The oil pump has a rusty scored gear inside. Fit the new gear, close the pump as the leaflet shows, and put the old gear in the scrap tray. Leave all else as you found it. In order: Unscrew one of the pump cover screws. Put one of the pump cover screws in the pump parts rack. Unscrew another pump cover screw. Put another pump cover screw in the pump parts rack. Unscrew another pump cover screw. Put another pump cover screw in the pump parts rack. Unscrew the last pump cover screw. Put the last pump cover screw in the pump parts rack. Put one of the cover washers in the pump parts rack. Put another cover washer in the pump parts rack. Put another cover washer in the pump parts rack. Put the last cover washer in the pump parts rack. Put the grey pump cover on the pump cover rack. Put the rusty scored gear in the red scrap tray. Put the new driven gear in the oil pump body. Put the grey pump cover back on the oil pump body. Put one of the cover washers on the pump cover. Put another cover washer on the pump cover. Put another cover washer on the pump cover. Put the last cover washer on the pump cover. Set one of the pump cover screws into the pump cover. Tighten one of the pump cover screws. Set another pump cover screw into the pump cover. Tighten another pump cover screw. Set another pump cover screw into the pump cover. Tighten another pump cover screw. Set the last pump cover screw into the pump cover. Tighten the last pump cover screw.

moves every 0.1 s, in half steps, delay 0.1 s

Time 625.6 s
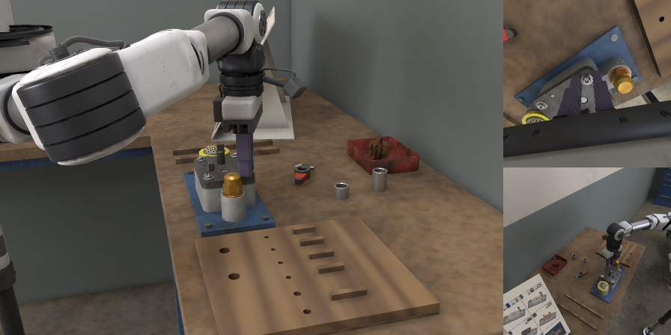C521 R494580449500600500498500400018e462531364

R500500500500390500500e504512501
R500500500500390500500e500496500
R501502498498392499500
R500502500500392500500e500502500
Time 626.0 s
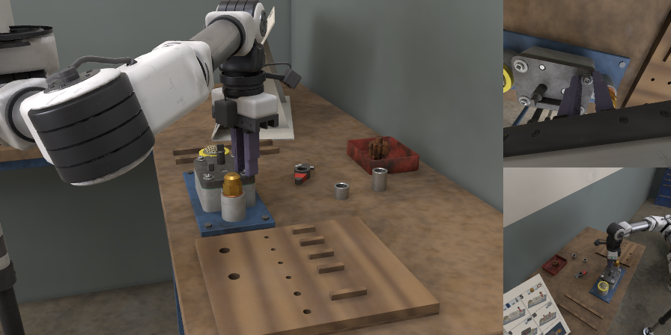C521 R494580449500600500571500430018e463534364

R500502500500390500500e498496499
R500500500500390500500e502506501
R500500500500390500500e498494499
R500500500500392500500e498496499
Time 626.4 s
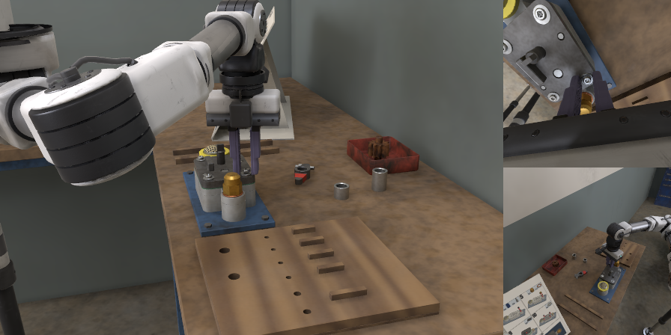C521 R494580448500600500600500502018e464535365

R501500498500392500500e502510501
R500500500500390500500e500498500
R500502500500390500500e499496502
R500500500500390500500e501502502
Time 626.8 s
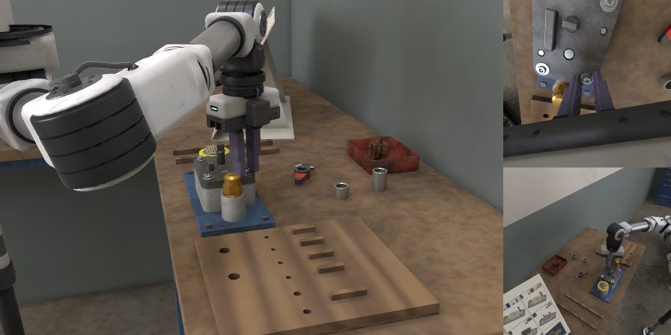C521 R494580448500600500561500579018e463534364

R500500500500390500500e498494499
R500500500500392500500e500498500
R498500499500392500500e503508503
R500500500500390500500e499496502
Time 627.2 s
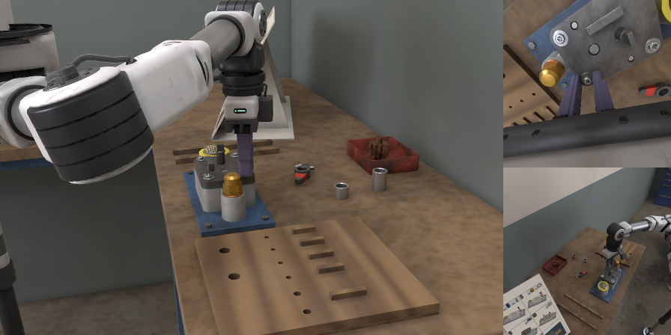C521 R494580448500600500486500599018e463535364

R500500500500392500500e499498502
R500500500500402500500
R502500501500416500500
R501500502500438500500
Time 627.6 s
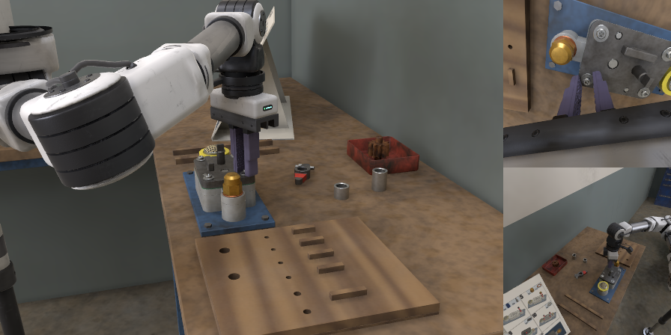C521 R494580448500600500427500569018e464536364

R498500501498458499500
R498500501500478500500
R500500500
R501500498500500500500
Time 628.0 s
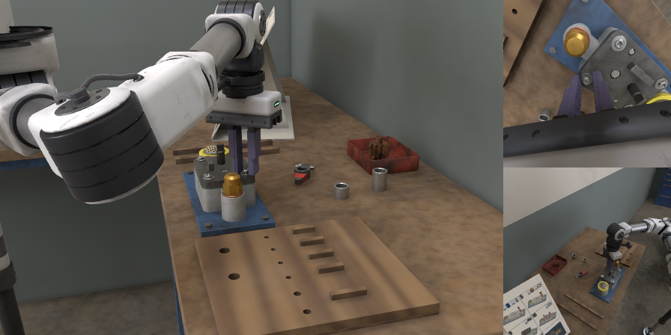C521 R494580449500600500409500540018e465539365

R500500500
R500500500500500500482
hold
hold
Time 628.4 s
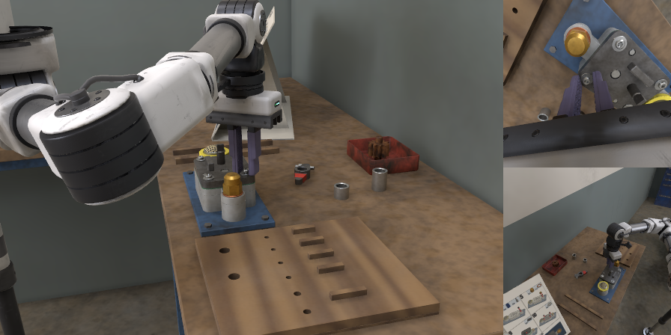C521 R495580449500600500408500540018e465539365

hold
hold
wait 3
R499500502500502500500
R500500500500512500500
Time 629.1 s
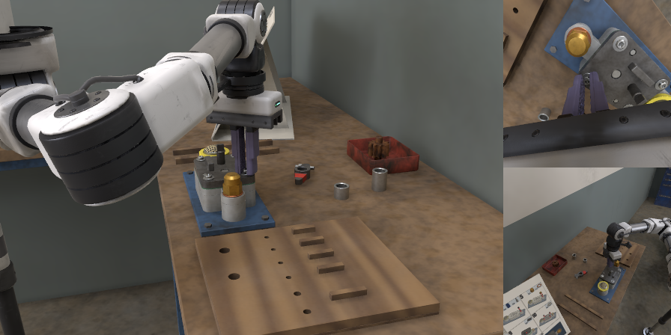C521 R495580448500600500408500540010e465539365

R500500500500524500500
R500500500500546500500
R500500500500568500500
R500500500500588500500
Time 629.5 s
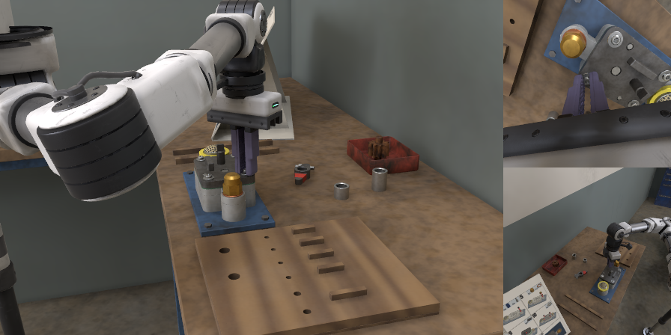C521 R495580448500600500417500556010e464538365

R500500500500602500500
R500500500500608500500
R500498500500608500500
R500498500500608500500
